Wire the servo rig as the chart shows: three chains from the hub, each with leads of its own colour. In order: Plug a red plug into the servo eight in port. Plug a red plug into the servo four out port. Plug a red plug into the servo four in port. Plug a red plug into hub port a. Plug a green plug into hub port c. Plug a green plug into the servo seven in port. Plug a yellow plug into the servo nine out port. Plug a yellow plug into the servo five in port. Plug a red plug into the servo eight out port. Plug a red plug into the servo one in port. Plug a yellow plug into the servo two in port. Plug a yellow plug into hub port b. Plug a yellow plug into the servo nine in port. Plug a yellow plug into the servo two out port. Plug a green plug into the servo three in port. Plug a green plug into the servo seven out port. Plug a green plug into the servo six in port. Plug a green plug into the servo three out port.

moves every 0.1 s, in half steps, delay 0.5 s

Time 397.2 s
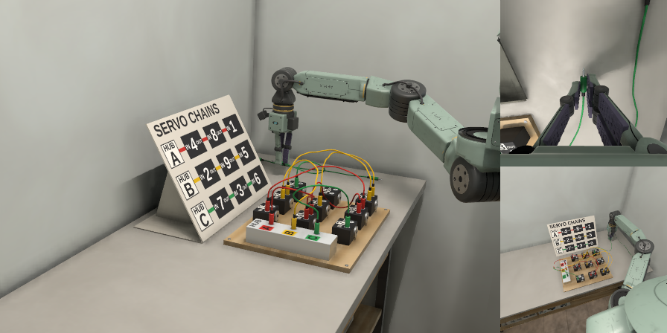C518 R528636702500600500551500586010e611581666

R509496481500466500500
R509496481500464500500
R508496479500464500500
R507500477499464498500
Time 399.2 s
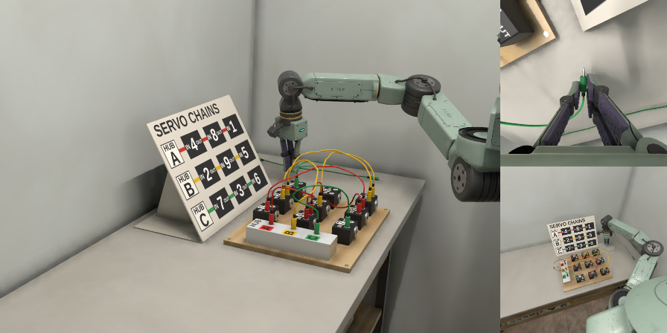C518 R535636679510599511431499573010e619578667

R503512477508480494500
R502514479506482495500
R499514483506482495500
R496514486507484497500
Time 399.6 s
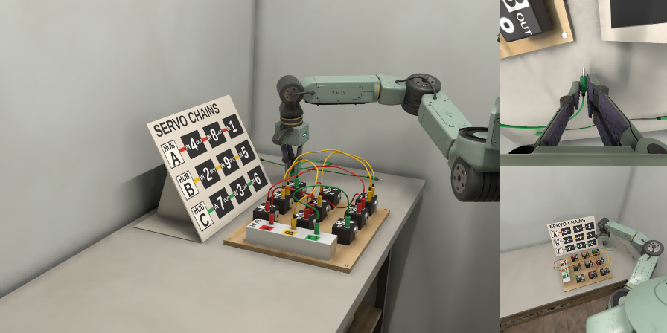C518 R536637675511598517420499560010e619577666

R497518488505490497500
R498520490
R499514494
R499506498
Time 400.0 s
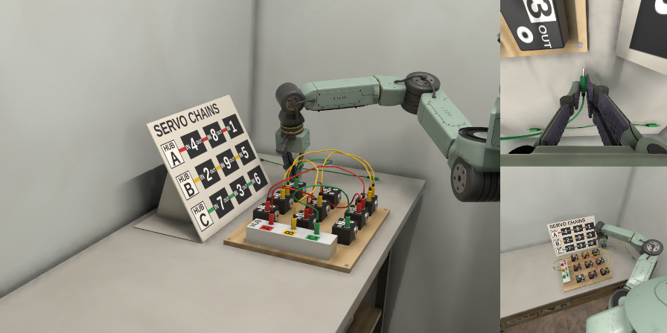C518 R536640670513596525411500546010e618576666

hold
R500500500
hold
R497500495
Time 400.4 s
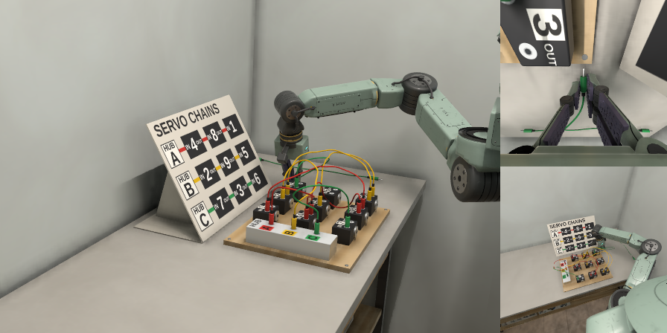C518 R535644668513595528409500542010e616576665

R496500491
R496502491
R497502493
R498500496497500499500
R499498498496500500500
R498496496495500503500
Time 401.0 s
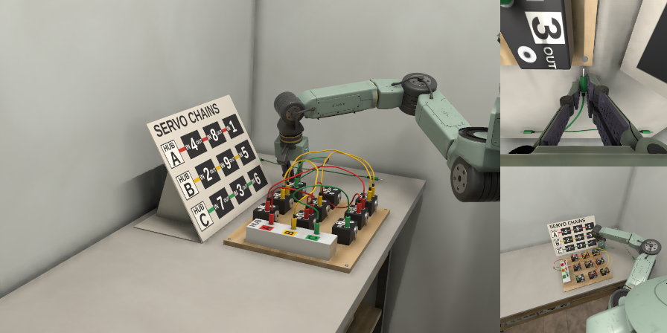C518 R535644667513595528409500542010e616577665

R498494496494500505500
R497492495491500504500
R497492493491500504500
R496490491489498505500
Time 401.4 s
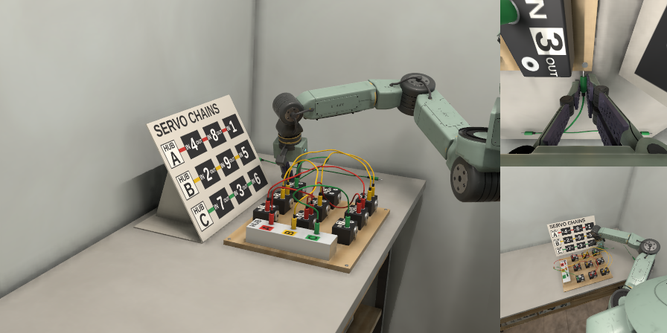C518 R534644666513595527409500542010e615577665

R494488487487498506500
R493486485487500506500
R492488482485500507500
R492490482485498507500
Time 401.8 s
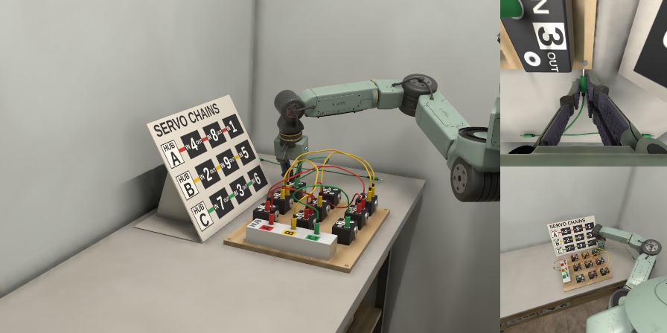C518 R535643666511597523409500542010e617577666

R492494484485498507500
R495494489485500507500
R493496490485500507500
R495498489487500506500
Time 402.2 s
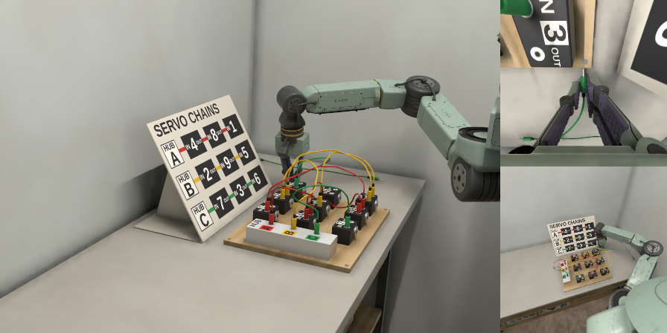C518 R534641666508598516410500543011e619579667

R495500489489500505500
hold
hold
hold
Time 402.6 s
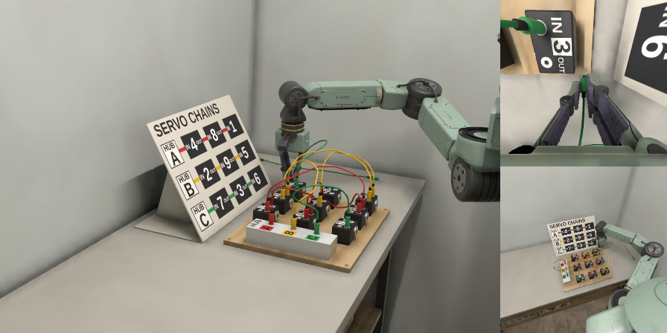C518 R533639662503600506409500542010e621581668

R501500502
R500494504500500500495
R501478506
R502462504
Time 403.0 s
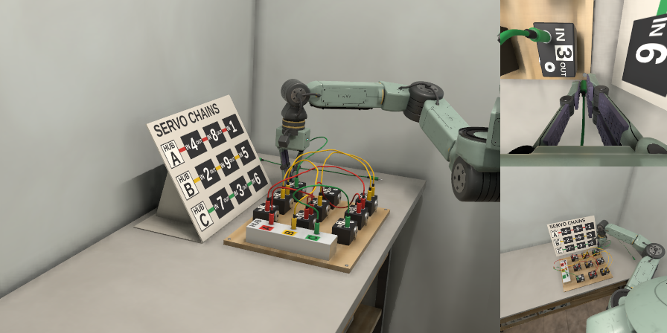C518 R532639661500600500409500542010e622582669

R501454502
R501456502
R500456500
R498454496
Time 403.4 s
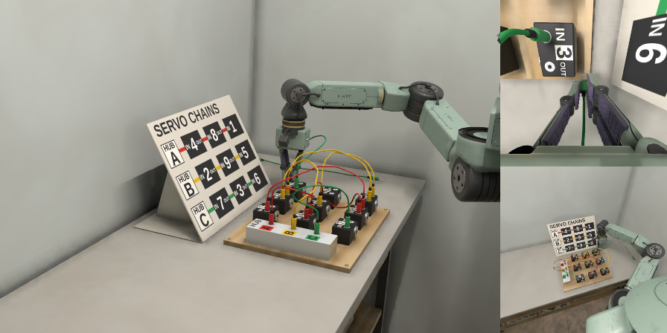C518 R532638661500600500409500542010e622582669

R497450497
R496446495
R497446495
R497444493
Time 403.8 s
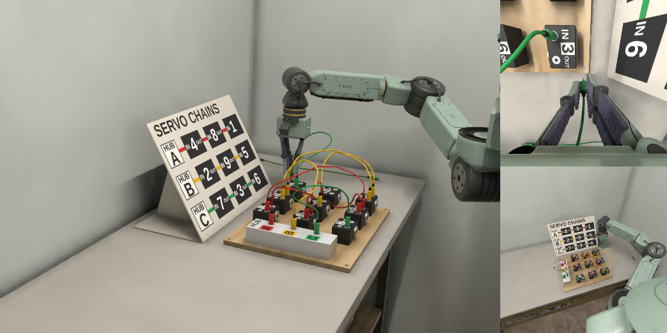C518 R532629662500600500409500542010e622578667

R493442490
R492444486
R488440475
R486436465
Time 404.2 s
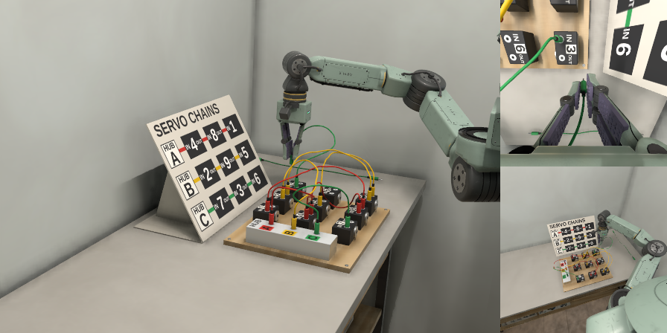C518 R532618661500600500409500542010e621574665

R483436453e476462471
R480442443
R480450437e464488479
R479460430
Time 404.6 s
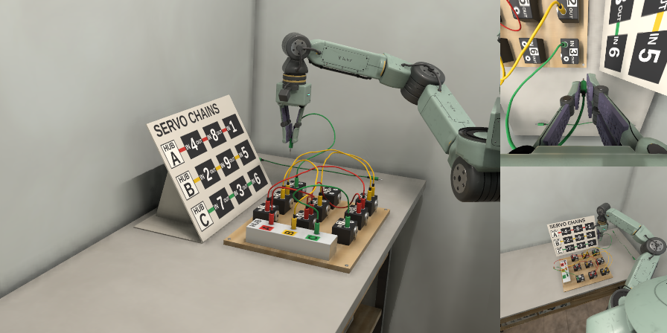C518 R531606659500600500409500542010e618568662

R484480431e471496485
R491492427500498500500
R502498418
R513498408498498501500e483510497
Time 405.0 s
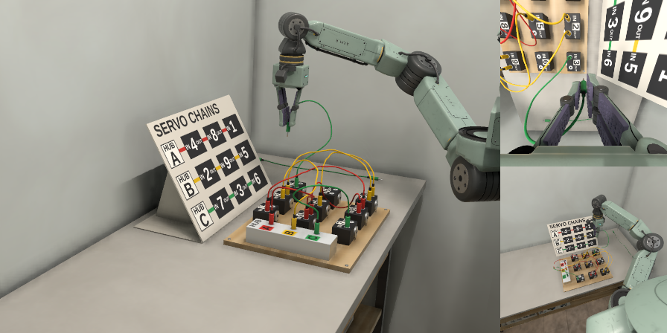C518 R527592649500600500409500542010e612560656

R521498407498498501500
R526498413
R531498420499498498500
R536504426502496499500e488504497
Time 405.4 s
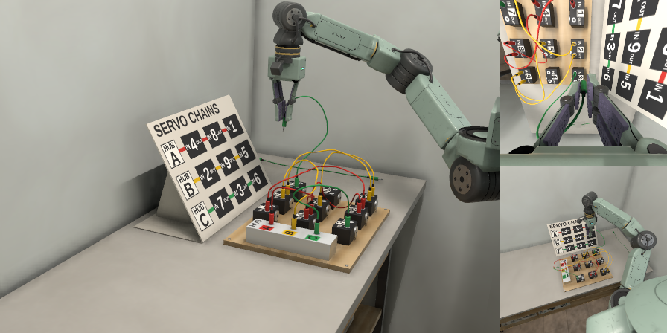C518 R524586634500600500409500541010e605559653

R542512432507498497500e478512499
R547518434513500494500
R552524436516500492500e484488483
R553528443516500492500e474502486
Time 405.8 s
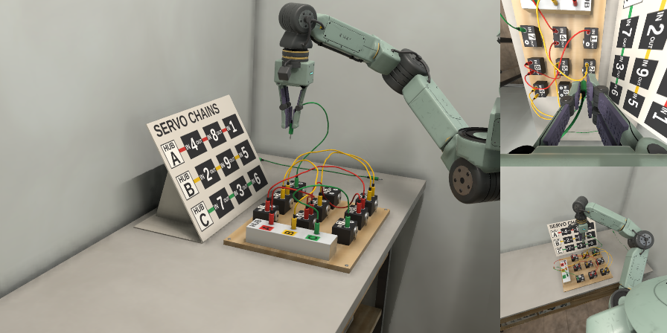C518 R528586614500600500408500540010e603559651

R551532452515500493500
R548536460513500494500
R546536466511500495500
R542536472509500496500e479512497
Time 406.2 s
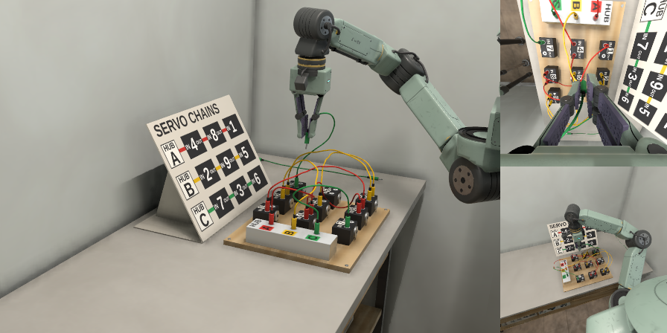C518 R538589597502600508408499539010e599558649

R540540477505500496500e470532507
R538544482
R535546486
R528546489
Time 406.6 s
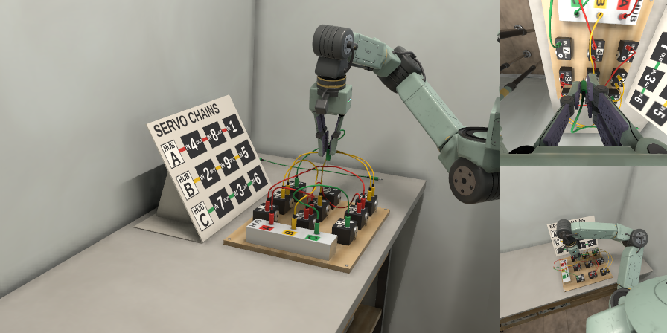C518 R548595587506598519408498539010e597557646

R517548494
R507546497
R504546498
R501544497
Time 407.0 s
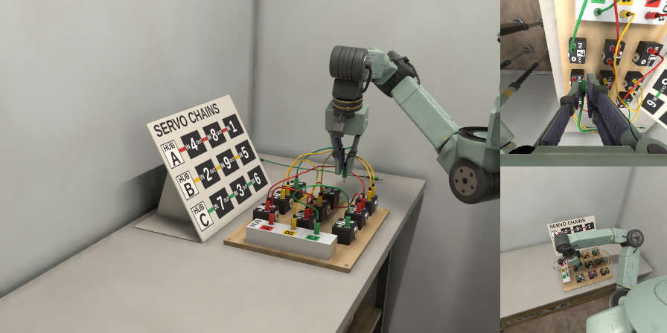C518 R557604582508597523408498538010e593561647

R501542497
R500538500
R500524500
hold
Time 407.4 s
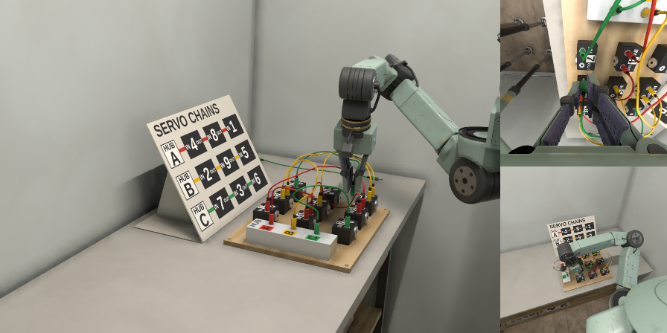C518 R561615580508597523408499538010e593563649

hold
hold
R500502500
R502504499
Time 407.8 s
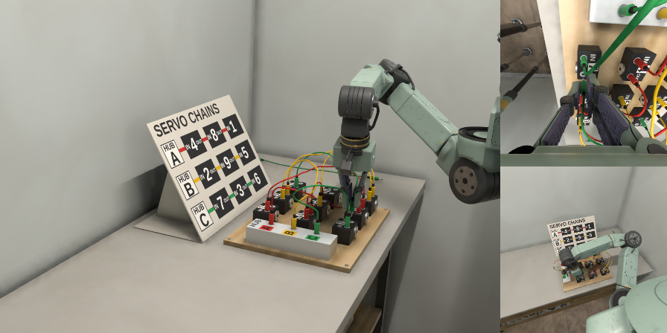C518 R561624580508597523408499538010e591566650

R502506499
R502506499
R500508500
R498508501
R498510501
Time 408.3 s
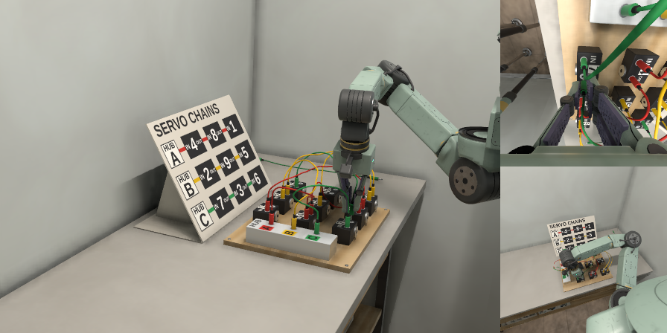C518 R561625580508597523408499538010e591567650

R501512502
R501508502
hold
hold
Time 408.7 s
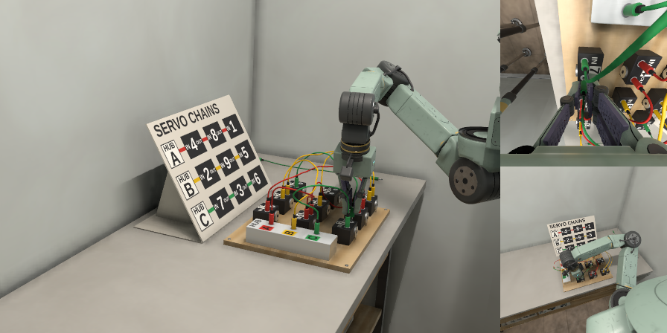C518 R562626580508597523408499538010e590567650

R501508502
R501512502
R501514502
R500516500
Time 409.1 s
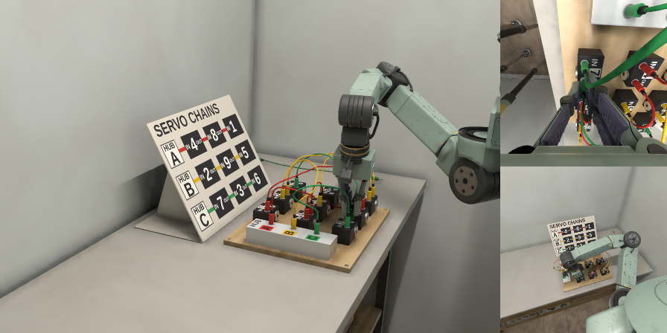C518 R562628580508597522408499538010e590568650

R501518502
R501516502500500500500
R501518502
hold
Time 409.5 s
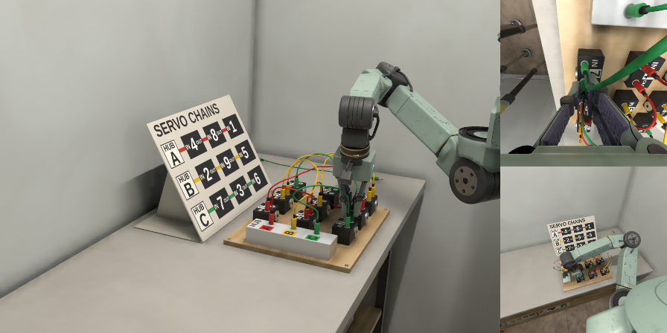C518 R562629580508597523408499538010e590568650

hold
R499506503
R501498502
R501496502
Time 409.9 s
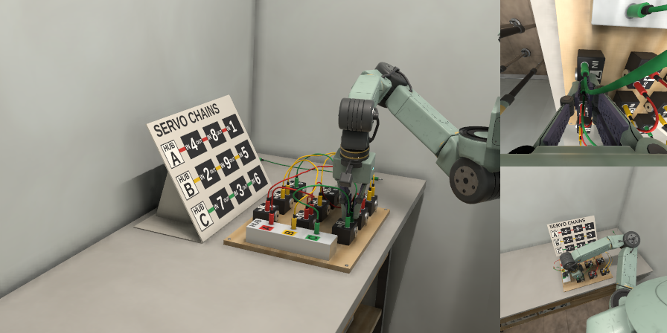C518 R562630580508597523408498538010e589568650

R501496502
hold
hold
R501498502
R501498502502500499514
